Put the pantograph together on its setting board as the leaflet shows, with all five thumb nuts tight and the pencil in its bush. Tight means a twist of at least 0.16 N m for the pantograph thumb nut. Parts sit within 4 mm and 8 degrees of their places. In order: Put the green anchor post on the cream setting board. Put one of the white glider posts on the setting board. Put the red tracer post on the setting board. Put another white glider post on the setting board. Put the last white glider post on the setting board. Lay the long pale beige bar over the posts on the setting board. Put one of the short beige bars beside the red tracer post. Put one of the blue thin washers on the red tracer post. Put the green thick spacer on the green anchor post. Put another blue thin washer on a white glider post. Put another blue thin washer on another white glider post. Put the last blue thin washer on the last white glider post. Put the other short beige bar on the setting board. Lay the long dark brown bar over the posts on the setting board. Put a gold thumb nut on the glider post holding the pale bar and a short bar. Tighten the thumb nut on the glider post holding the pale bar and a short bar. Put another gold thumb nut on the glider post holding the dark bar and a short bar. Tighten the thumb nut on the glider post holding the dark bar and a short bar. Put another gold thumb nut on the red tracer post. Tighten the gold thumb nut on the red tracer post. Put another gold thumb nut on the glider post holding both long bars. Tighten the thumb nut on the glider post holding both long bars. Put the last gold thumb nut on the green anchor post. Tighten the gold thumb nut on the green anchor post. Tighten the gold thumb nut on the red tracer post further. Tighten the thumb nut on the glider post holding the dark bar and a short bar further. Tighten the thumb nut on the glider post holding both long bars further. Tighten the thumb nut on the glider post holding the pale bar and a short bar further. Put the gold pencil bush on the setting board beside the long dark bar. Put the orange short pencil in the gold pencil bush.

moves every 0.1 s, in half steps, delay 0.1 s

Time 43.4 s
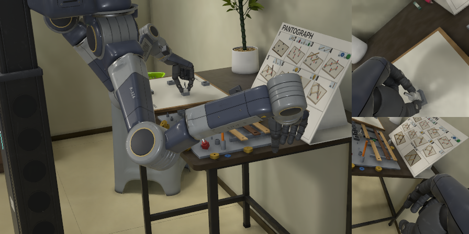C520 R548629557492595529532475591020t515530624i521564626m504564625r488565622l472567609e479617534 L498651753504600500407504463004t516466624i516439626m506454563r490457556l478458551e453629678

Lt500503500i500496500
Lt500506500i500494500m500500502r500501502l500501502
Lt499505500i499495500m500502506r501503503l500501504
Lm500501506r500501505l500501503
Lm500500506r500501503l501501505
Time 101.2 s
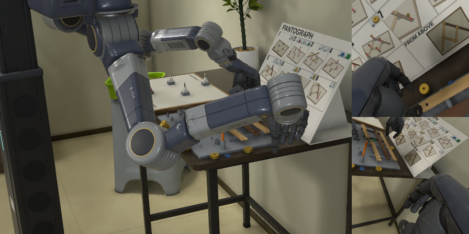C520 R548629557492595529532475591020t515530624i521564626m504564625r488565622l472567609e479617534 L545641677500600499406500466014t515474624i515433626m506456574r490460567l479461560e461602722

L498498502
Lt500502500i500497500m500500501
Lt500510502i500487502m499500512
Lt500523502i504474502m498485536
Lt500528500i504473500m499455547
Lt500528497i504478497m499441537
Lt500519496i506485496m502452516
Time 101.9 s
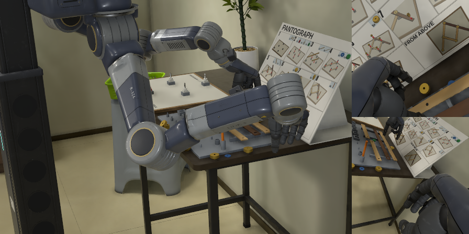C520 R548629557492595529532475591020t515530624i521564626m504564625r488565622l472567609e479617534 L545641677500600499406500466041t515488627i517413628m505452599r490460567l479461560e461602722

Lm502476502
Lm501491500
hold
Lm500498500
Li500497499
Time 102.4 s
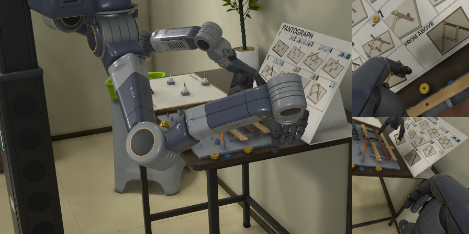C520 R548629557492595529532475591020t515530624i521564626m504564625r488565622l472567609e479617534 L545641677500600499406500466096t515512623i524397625m506394626r490460567l479461560e461602722

Lt500489502i500503500m500505500
Lt500482502i500511500m500512500
hold
Lt500488500m500511500
Lt500489500i500507499m500511500
Lt500487500i500511500m500511500
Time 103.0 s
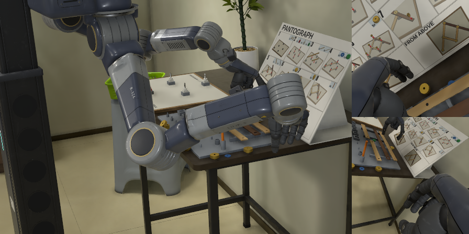C520 R548629557492595529532475591020t515530624i521564626m504564625r488565622l472567609e479617534 L545641677500600499406500466070t515493625i524408625m506407626r490460567l479461560e461602722

Lt500486500i500512500m500512500
Li500512500m500512500
Lt500491500i500512500m500512500
Lt500498500i500512500m500512500
Lt500497500i500505500m500506500
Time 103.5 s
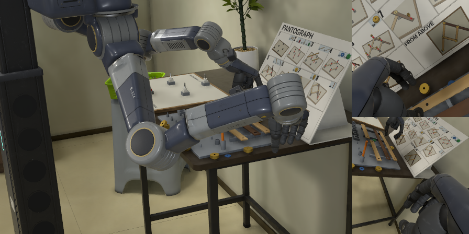C520 R548629557492595529532475591020t515530624i521564626m504564625r488565622l472567609e479617534 L545641677500600499406500466035t515477625i524427625m506426626r490460567l479461560e461602722

Lt500500499m500501500
Lt501494499i500502500m500502499r500500499l500500499
Lt500498500i500502500
Lt500495499i500503499m500504499
Lt501490497i499506498m500507498r500500497l500500498
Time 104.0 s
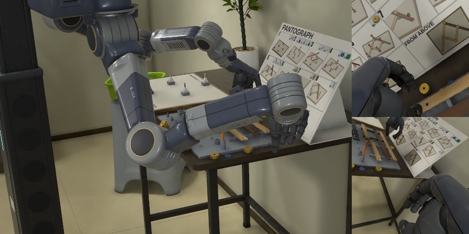C520 R548629557492595529532475591020t515530624i521564626m504564625r488565622l472567609e479617534 L545641677500600499406500466026t515473624i524432625m506432625r490460566l479461559e461602722

Lt500501500i501500500m500500501r500500501l500500501
Li500498501m500498501r500500501
hold
hold
L496518501
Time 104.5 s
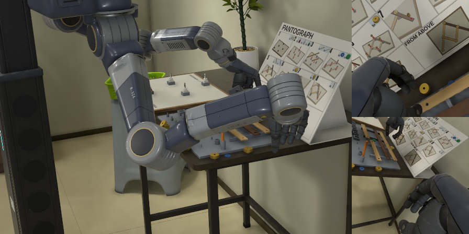C520 R548629557492595529532475591020t515530624i521564626m504564625r488565622l472567609e479617534 L545641677500600499406500466026t515473624i523433625m506433625r490460566l478461560e461602722

L496536499
L496540501
L498534500e492510499
L498526502e496506499
L498522500e496506499
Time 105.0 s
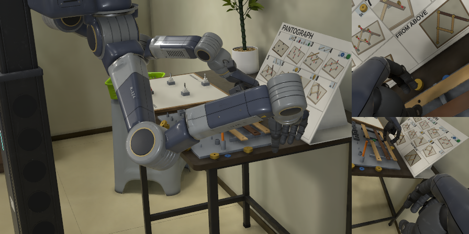C520 R548629557492595529532475591020t515530624i521564626m504564625r488565622l472567609e479617534 L545650677500600499406500466026t515473624i523433625m506432625r490460566l478461560e459606722

L498516500
L498510500
L498506502
L498504502
hold
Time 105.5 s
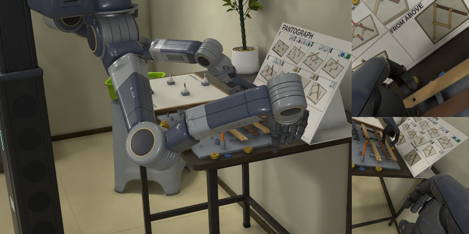C520 R548629557492595529532475591020t515530624i521564626m504564625r488565622l472567609e479617534 L545654677500600499406500466026t515474624i523433625m506432625r490460566l478461560e459607721

hold
Lt500496500i500505500m500505500
hold
Lt500496500i500506500m500505500
Lt500496501i500506500m500506500
Lt500501500i500504500
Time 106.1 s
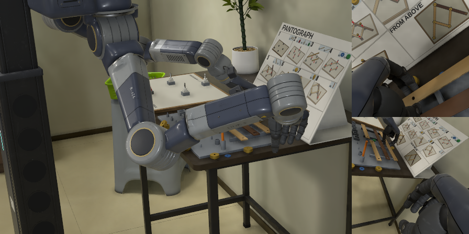C520 R548629557492595529532475591020t515530624i521564626m504564625r488565622l472567609e479617534 L545654677500600499406500466019t515471624i523437626m506437626r490460566l478461560e459607721

Lt500499499i500502499m500501499
Lt501487496i499505498m500504497r500500498l501500498
Lt502476492i499509496m500508495r500500497
Lt503471489i498513495m499512494l501500497
L498496502r500500497l501500497
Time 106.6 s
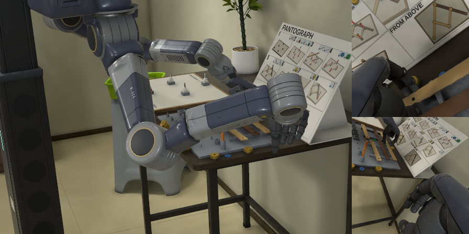C520 R548629557492595529532475591020t515530624i521564626m504564625r488565622l472567609e479617534 L545654677500600499406500466015t515469624i524439625m506439625r490460565l479461559e459607721

L498476502i497514495m499513494r500500497
L495454503r500500497l501500498
L491432515498492498500r500500497l500500498
L482424531498484500500e505472519
L467440559500480500500r500499497l500500498e484480534
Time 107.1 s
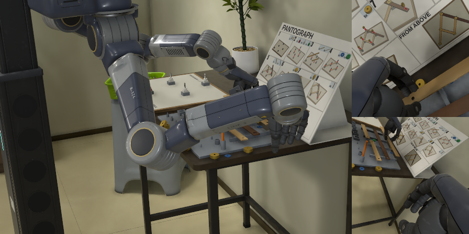C520 R548629556492595529532475591020t515530624i521564626m504564625r488565622l472567609e479617534 L544645679501600499407500464014t515468624i523439625m506439625r490460560l479461555e459605723

L454468585500478500500e457498543
L447488598500476500500e441510544
L445496600500478502500r499499498l500499499e438514539
L445500598500478502500e434514536
L445500598500478500500e433512532
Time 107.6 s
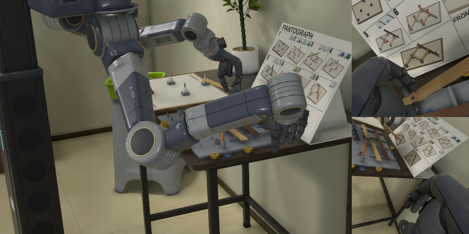C520 R548629557492595529532475591020t515530624i521564626m504564625r488565622l472567609e479617534 L533637701501600499416500445014t515468624i523439625m506439625r490459558l479461553e448604733

L445500598500478500500r500498499l500499499e432510528
L445502600500478500500e433508522
L447500600502478500500e436506518
L447498600502478500500e440504515
L447498598500476500500e443504512
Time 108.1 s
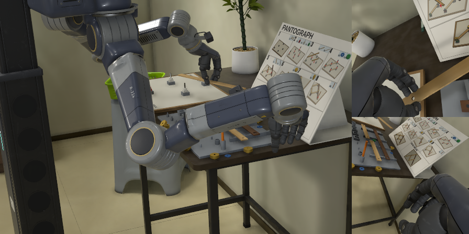C520 R548629557492595529532475591020t515530624i521564626m504564625r488565622l472567609e479617534 L520637725501600499428500430014t515468624i523439625m506439625r490457556l478459551e428607741

L447498598500476500500e446502508
L447498598500478500500e448500507
L445500598500478500500e452498505
L445500598500478500500e457496504
L447500598500478500500e463494503
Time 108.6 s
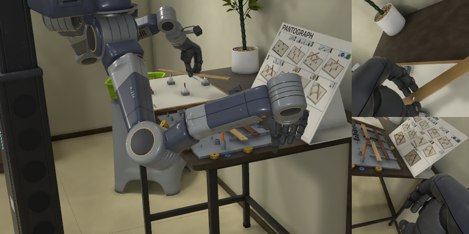C520 R548629557492595529532475591020t515530624i521564626m504564625r488565622l472567609e479617534 L504637755502600499446500416014t515468624i523439625m506439625r490457556l478459551e413608743

L447500596500478500500e467494502
L445500596502478500500e471494503
L449500590502478500500e477492504
L454502581500480500500e483492503
L466506563500486500500e489494502
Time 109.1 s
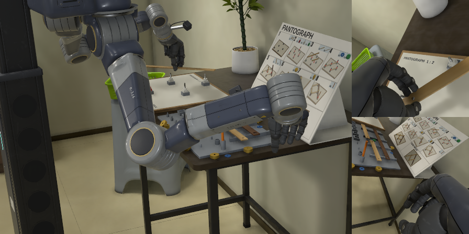C520 R548629557492595529532475591020t515530624i521564626m504564625r488565622l472567609e479617534 L490637781501600499465500406014t515468624i523439625m506439625r490457556l478459551e404606744

L475510544502490500500
L485514524502494500500
L492516509
L498512502
hold
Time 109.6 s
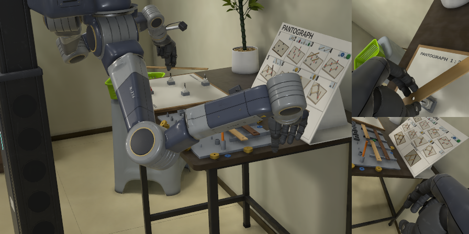C520 R548629557492595529532475591020t515530624i521564626m504564625r488565622l472567609e479617534 L485641792501600500473500404014t515468624i523439625m506439625r490457556l478459551e402606743

hold
hold
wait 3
L498498498
hold
hold
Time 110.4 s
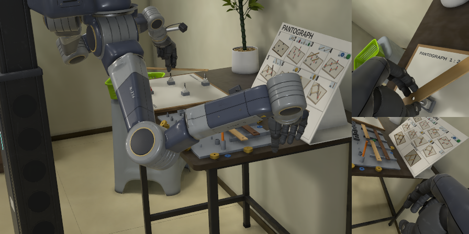C520 R548629557492595529532475591020t515530624i521564626m504564625r488565622l472567609e479617534 L485641792501600500473500404014t515468624i523439625m506439625r490457556l478459551e402607743

hold
L500502500
L498506500498500498500
L498510498499502496500
L498510498
L498506500500502498500
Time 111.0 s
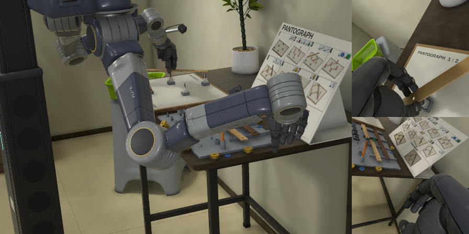C520 R548629557492595529532475591020t515530624i521564626m504564625r488565622l472567609e479617534 L485643791503600499472500404014t515468624i523439625m506439625r490457556l478459551e401608742

hold
L498502500
L498502500
L498504500
L498504500t502474490m500512495l500499500
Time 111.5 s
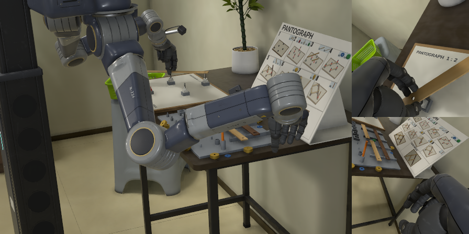C520 R548629557492595529532475591020t515530624i521564626m504564625r488565622l472567609e479617534 L485644792503600499472500404014t515468624i523439625m506439625r490457556l478459551e401609742

L498504500
L498502500
L498502500
L498504500
L498504500
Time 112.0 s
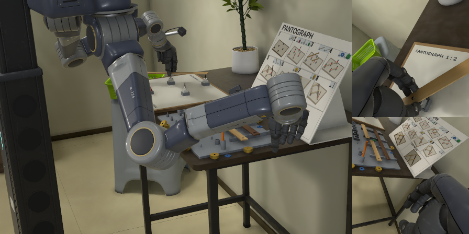C520 R548629557492595529532475591020t515530624i521564626m504564625r488565622l472567609e479617534 L485645791503600499472500404014t514468624i523439625m507439625r490457556l478458551e401609741

hold
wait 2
L498498500500498500500
L498496500500496500500
L498498500500496500500
hold
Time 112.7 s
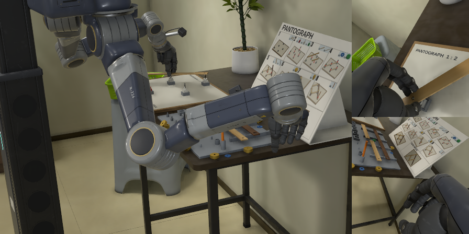C520 R548629557492595529532475591020t515530624i521564626m504564625r488565622l472567609e479617534 L485646792503600499473500404014t514468624i523439625m507439625r490457556l478458551e401609741

hold
L498502498
hold
L498500500t504474490
hold
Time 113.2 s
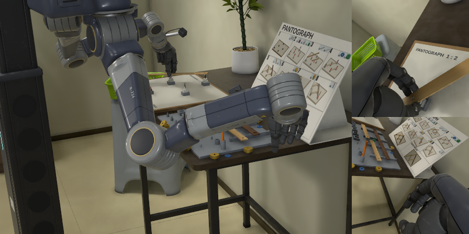C520 R548629557492595529532475591020t515530624i521564626m504564625r488565622l472567609e479617534 L485646791503600499474500403014t514468624i523439625m507439625r490457556l478458551e401610741

hold
hold
hold
L498498500
L498496500500498500500
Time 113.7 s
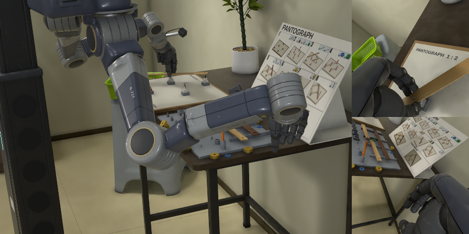C520 R548629557492595529532475591020t515530624i521564626m504564625r488565622l472567609e479617534 L485646791503600499474500403014t515468624i523439625m507439625r490457556l478458551e401610741

hold
hold
L498500500
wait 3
L498496500
L498492500
L498488500
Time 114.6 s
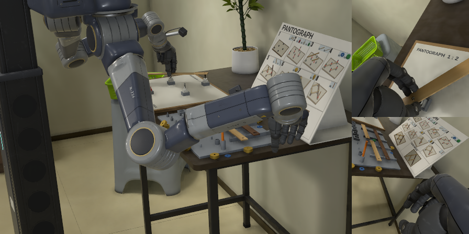C520 R548629557492595529532475591020t515530624i521564626m504564625r488565622l472567609e479617534 L485645792503600499475500403014t515468624i523439625m507439625r490457556l478458551e401610741

L500488500
L500490500
L498490500t505474490i499514495m498513494e499490506
L498490498
L498490500
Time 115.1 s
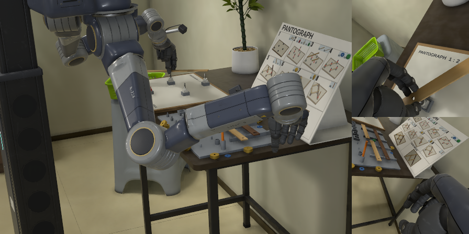C520 R548628557492595529532475591020t515530624i521564626m504564625r488565622l472567609e479617534 L485643792503600499475500403014t515468624i524439625m506439625r490457556l478458551e401608742

hold
Lm501511495
hold
hold
L498502500500506500500
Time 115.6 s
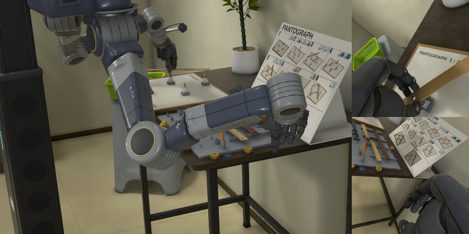C520 R548629557492595529532475591020t515530624i521564626m504564625r488565622l472567609e479617534 L485642792503600499475500403014t516469624i525439625m506439625r490457556l478458551e401607743

L498506500502510502500
L498504500502508502500
hold
hold
hold
L498502500500498500500
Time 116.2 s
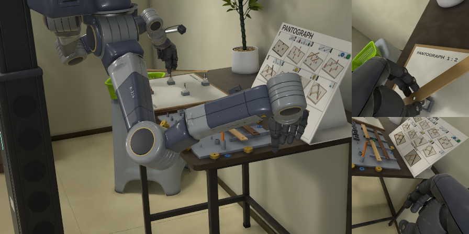C520 R548629557492595529532475591020t515530624i521564626m504564625r488565622l472567609e479617534 L485643792502600500470500405014t517469624i525439625m507439625r490457556l478458551e401608742

L498504500500496502500
L498504500
Lt502473490m499512495
L498502500
hold
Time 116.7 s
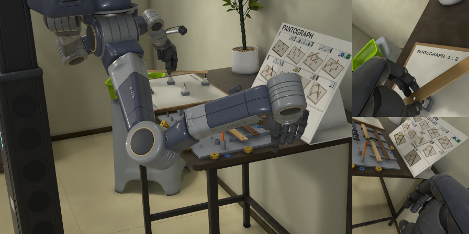C520 R548629557492595529532475591020t515530624i521564626m504564625r488565622l472567609e479617534 L485644792501600500471500404014t516469624i525439625m507439625r490457556l478458551e401608742

L498504498
L498504498
L498504500
L498504500
L498498500
hold
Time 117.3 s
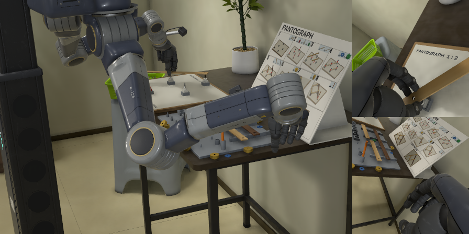C520 R548629557492595529532475591020t515530624i521564626m504564625r488565622l472567609e479617534 L485644792501600500471500404014t516469624i525440625m507439625r490457556l478458551e401608742

hold
hold
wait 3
L498498500500498500500
L498498500500496500500
L498500500500496500500
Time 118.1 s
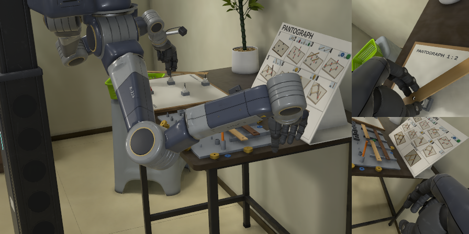C520 R548629557492595529532475591020t515530624i521564626m504564625r488565622l472567609e479617534 L485644792501600500472500404014t516469624i525440625m507439625r490457556l478458551e401608742

hold
L498502500
L498502500
L498502500
L500502500
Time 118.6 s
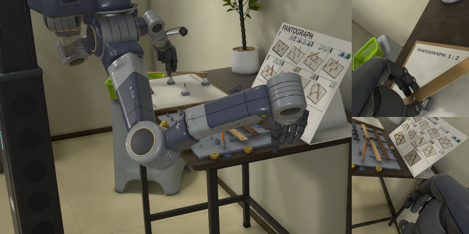C520 R548629557492595529532475591020t515530624i521564626m504564625r488565622l472567609e479617534 L485645792501600500474500404014t516468624i525440625m507439625r490457556l478458551e402608742

L500504500
hold
hold
L498500500
hold
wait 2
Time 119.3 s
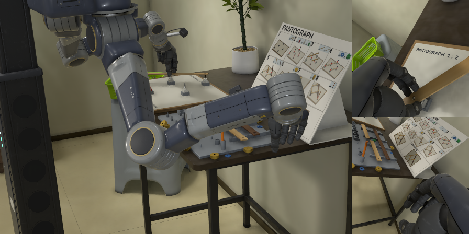C520 R548629557492595529532475591020t515530624i521564626m504564625r488565622l472567609e479617534 L485646792501600499474500404014t516468624i525440625m507439625r490457556l478458551e402609742

hold
L496498499
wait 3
L498496500
L498492500
L498490500
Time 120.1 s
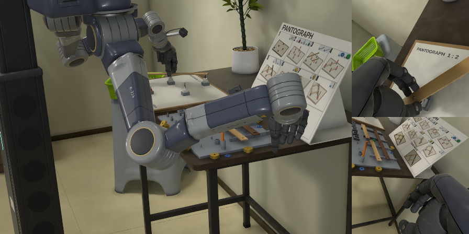C520 R548629557492595529532475591020t515530624i521564626m504564625r488565622l472567609e479617534 L484646792501600499474500404014t516468624i525439625m507439625r490457556l478458551e402609742

L498490500
L498490500
L498490500
L498492498
L500492498
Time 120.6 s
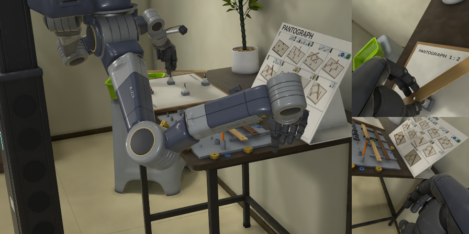C520 R548629557492595529532475591020t515530624i521564626m504564625r488565622l472567609e479617534 L484643792501600500474500404014t516468624i525440625m507439625r490457556l478458551e402608742

L500494500
hold
hold
hold
L498504500502500500500
L498508500504500503500
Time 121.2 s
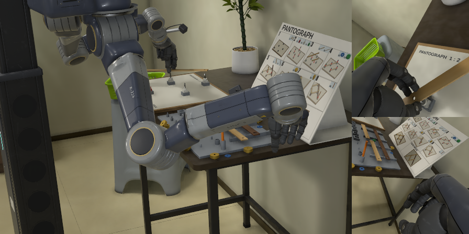C520 R548629557492595529532475591020t515530624i521564626m504564625r488565622l472567609e479617534 L485642792501600500474500404014t516468624i525440625m507439625r490457556l478458551e402608743

L500508498
L500506498500500502500
L498504500
L496502499t504473489i496515494
L496502499
